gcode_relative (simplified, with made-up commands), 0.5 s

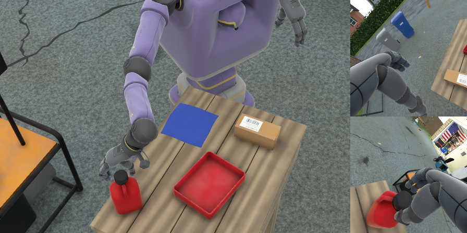R 511 -686 978, 0 0 -100, -47 -88 0, 56, tips 16 4 106, 26 76 107, 7 76 107. L 482 -34 1192, 0 0 -100, -100 0 0, 83, tips 17 11 104, 26 -92 107, 7 -92 107. Camera 1289 -881 2112, -58 30 -75, 52 85 -6

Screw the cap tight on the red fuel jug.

T1 G91 G1 X-0.3 Y0.3 Z0.4 A-0.1 B-0.2 C31.8 S55.2
